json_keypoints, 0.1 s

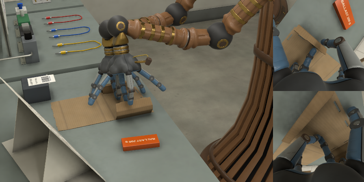R 718 -39 19, 0 25 -97, 0 97 25, 0, tips 0 -3 177, 116 0 177, 0 9 180, -115 0 177. L 717 128 85, 0 31 -95, 0 95 31, 29, tips 0 24 179, 146 0 157, 0 -24 179, -146 0 158. Base. Camera 1084 1423 847, -26 -84 -47, -95 32 -4
{"right": {"points": [717.5, -68.8, 134.7, 717.7, -48.6, 16.0, 717.7, -29.2, 21.0], "thumb": [0.0, -3.3, 176.7], "index": [116.1, -0.1, 176.9], "middle": [0.3, 9.1, 179.9], "ring": [-115.3, 0.0, 176.8]}, "left": {"points": [716.4, 90.9, 199.3, 716.7, 151.5, 92.9, 716.6, 104.8, 77.6], "thumb": [0.0, 24.3, 179.0], "index": [145.8, 0.0, 157.5], "middle": [-0.3, -24.4, 178.7], "ring": [-145.6, 0.0, 157.6]}, "base": [0.0, 0.0, 0.000]}

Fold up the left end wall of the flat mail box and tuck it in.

{"right": {"points": [717.0, -67.6, 126.2, 716.8, -48.4, 7.3, 716.8, -28.5, 12.3], "thumb": [0.0, 15.4, 163.9], "index": [115.7, -0.1, 177.0], "middle": [0.2, -25.3, 154.4], "ring": [-116.1, 0.0, 176.9]}, "left": {"points": [717.6, 116.3, 215.1, 717.7, 159.1, 100.3, 717.6, 110.7, 92.7], "thumb": [0.0, 24.4, 179.0], "index": [145.2, 0.0, 157.8], "middle": [-0.3, -23.6, 178.2], "ring": [-145.6, 0.0, 157.5]}}
